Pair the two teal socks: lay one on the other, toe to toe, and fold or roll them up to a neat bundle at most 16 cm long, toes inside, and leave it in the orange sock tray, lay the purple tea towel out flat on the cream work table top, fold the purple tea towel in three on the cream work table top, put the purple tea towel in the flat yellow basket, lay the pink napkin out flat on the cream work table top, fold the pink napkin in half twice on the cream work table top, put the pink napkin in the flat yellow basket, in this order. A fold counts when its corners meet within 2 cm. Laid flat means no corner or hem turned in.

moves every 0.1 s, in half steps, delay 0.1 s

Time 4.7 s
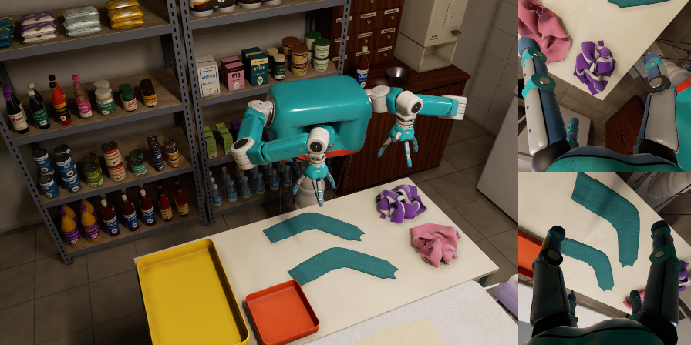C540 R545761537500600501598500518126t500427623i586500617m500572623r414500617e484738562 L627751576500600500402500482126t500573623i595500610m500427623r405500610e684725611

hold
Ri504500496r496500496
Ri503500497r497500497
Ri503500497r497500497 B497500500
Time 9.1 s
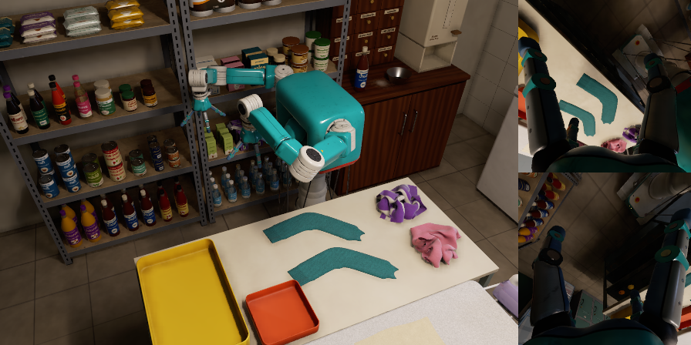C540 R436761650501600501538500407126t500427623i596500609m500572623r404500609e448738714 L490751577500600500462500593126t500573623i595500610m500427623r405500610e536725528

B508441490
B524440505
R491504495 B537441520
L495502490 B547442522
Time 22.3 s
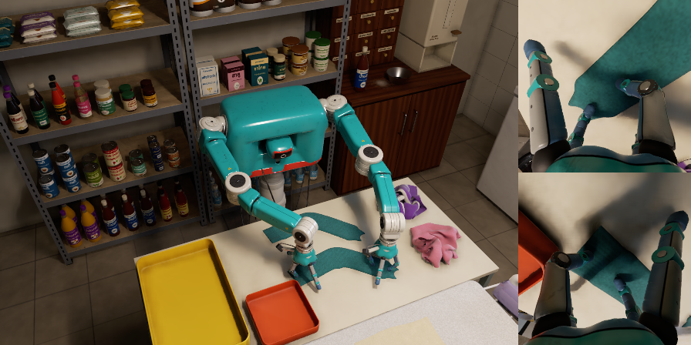C540 R534822493501600498586501551045t500470623i593500611m500529623r407500611e477761540 L606822497497600492407500537045t500530623i592500612m500471623r408500612e600758573

R499502502 L500500500
L499500502
R499500502 L498498501
hold
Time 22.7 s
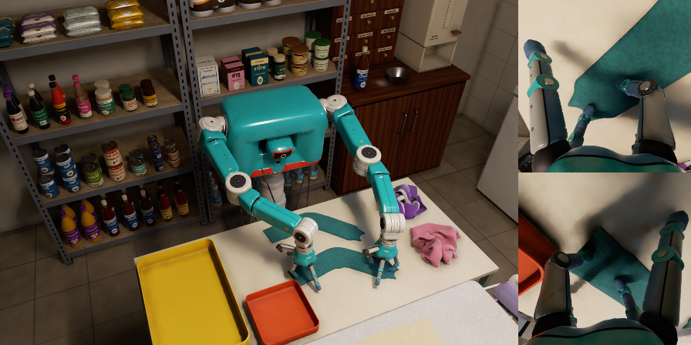C540 R534823493501600498586500551045t500470623i593500611m500529623r407500611e477761540 L606823497497600492407500538045t500530623i592500612m500471623r408500612e599758573

hold
L499498502m500499500
hold
Rm500501500
hold
Rm500502501 L499500502
hold
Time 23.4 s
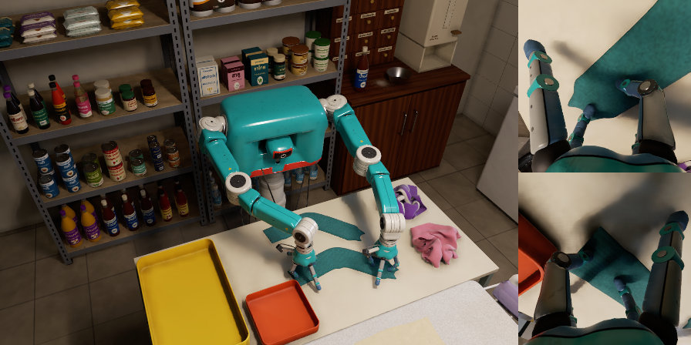C540 R534823493501600498586501551045t500470623i593500611m500529623r407500611e477761540 L606823497497600492407500538045t500530623i592500612m500471623r408500612e598758573

hold
Rt500504500m500497500 Lt500495500i505500496m500503501r496500496
Rt500505500m500495500 Lm500504500
Lt500494500m500505500
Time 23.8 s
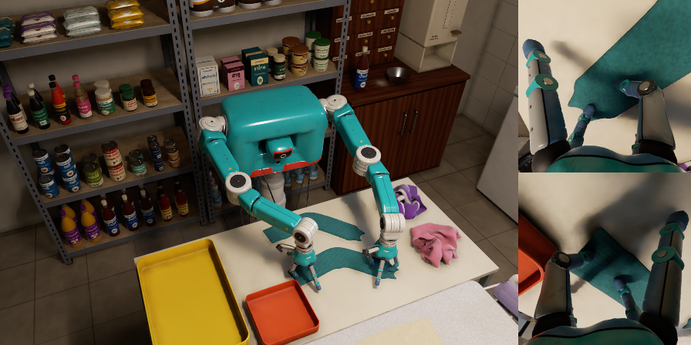C540 R534823494501600498586500551041t500473623i593500611m500528623r407500611e477761540 L606823497497600492407500537040t500526623i594500611m500472623r408500612e598758573

Rt500505500m500495500 Lt500494500m500505500
Rt500505500m500495500 Lt500494500m500505500
Rt500505500 Lt500494500m500505500
Rt500505500m500495500 Lt500494500m500505500
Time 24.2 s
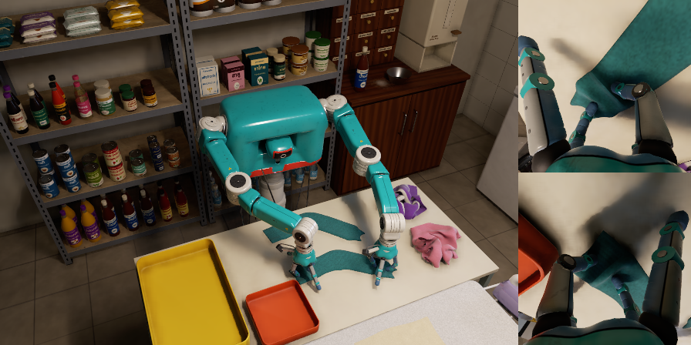C540 R534823494501600498586500551031t500478623i593500611m500523623r407500611e477761540 L606823497497600492407500538029t500521623i596500609m500477623r408500612e598758573

Rt500504500m500495500 Lt500494500m500505500
Rt500504500m500495500 Lt500494499m500505500
Rt500504500m500495500 Lt500494499m500505500
Rt500504500m500495500 Lt500494500m500505500
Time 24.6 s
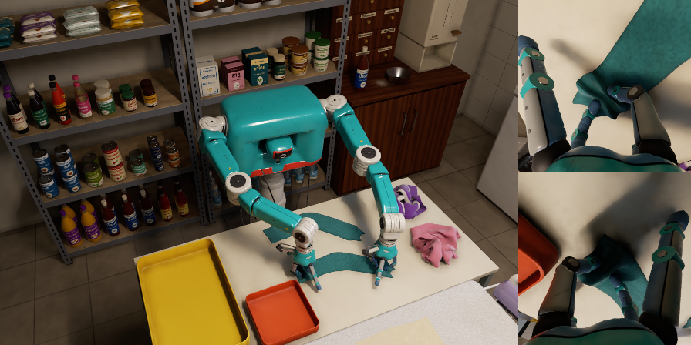C540 R534823494501600498586500551022t500484623i593500611m500519623r407500611e477761540 L606823497497600492407500538018t500514623i596500609m500483623r408500612e598758573

Rt500504500m500495500 Lt500495500m500505500
Rt500504500m500494500 Lt500495500m500505500
Rt500504500m500494499 Lt500494499m500505500
Rt500505500m500494499 Lt500494499m500505500
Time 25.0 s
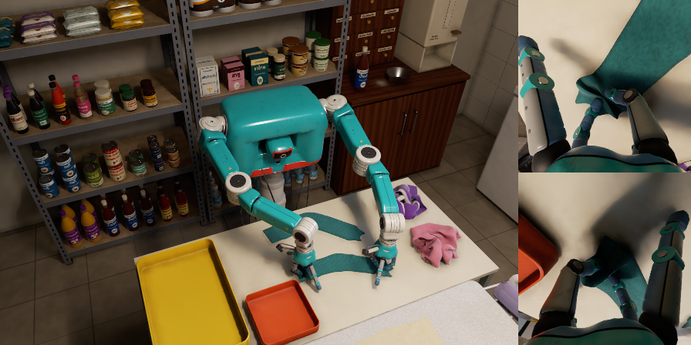C540 R534823494501600498586500551013t500489623i594500611m500515624r406500611e477761540 L606823497497600492407500538007t500509624i596500609m500488623r408500612e598758573

Rt500505500m500494499 Lt500494499m500505500
Rt500505500m500494500 Lt500494500m500505500
Rt500505500m500494500 Lt500494499m500506499
R498500499t500505500m500493499 Lt500499499m500508502
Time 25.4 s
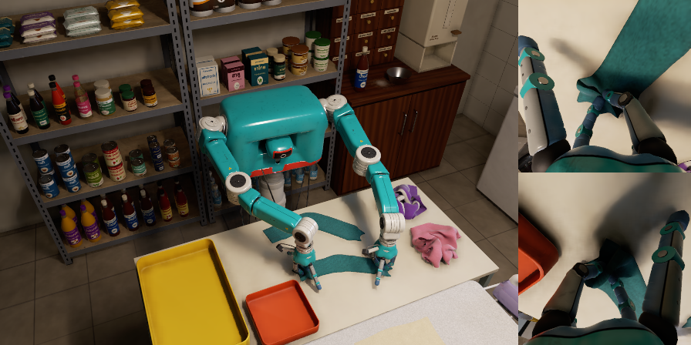C540 R534823494501600498586500551003t500494624i594500611m500511624r406500611e477761540 L606823497497600492407500538000t500504625i596500609m500492624r408500612e598758573

R498500499500500500500t500506500m500498499 Lm500508501
R498502499t500504498m500494497 Lt500494498m500508498
Rt500507496i501500499m500488495r499500499 Lt500490496i499500501m500508492r497500498
Rt500509494i498500501m500483492r502500501 Lt500488494i495500504m500510490r501500501
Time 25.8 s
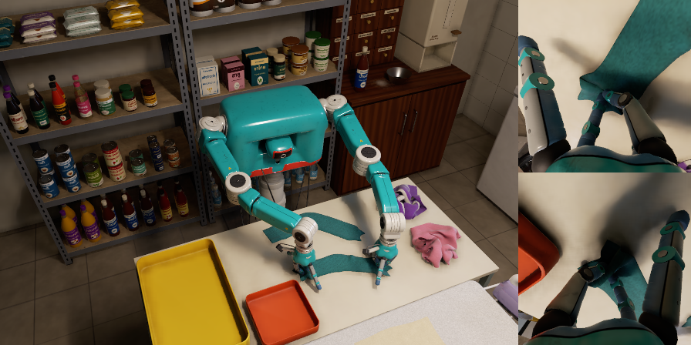C540 R534823494501600498586500551002t500496625i594500611m500511625r406500611e477761540 L606822497497600492407500537000t500505625i596500609m500497626r408500612e598758573

Ri495500504r505500504 Lt500488494i493500506m500512490r504500503
Ri495500504r505500504 Lt500490495r506500505
Ri497500502r503500502 Li495500504m500513492r506500504
Ri498500501r502500501 Li495500504r505500503
